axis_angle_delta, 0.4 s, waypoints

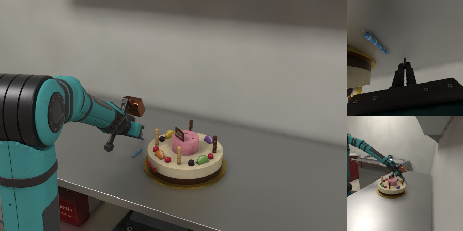R 768 161 841, 76 -3 -65, 4 100 -1, 7. Camera -293 -430 1489, 83 35 -43, 39 -92 1

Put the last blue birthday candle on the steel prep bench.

position: -1.0 0.1 -2.4; rotation: 0.37 0.83 0.42 0.1; gripper: 0.5
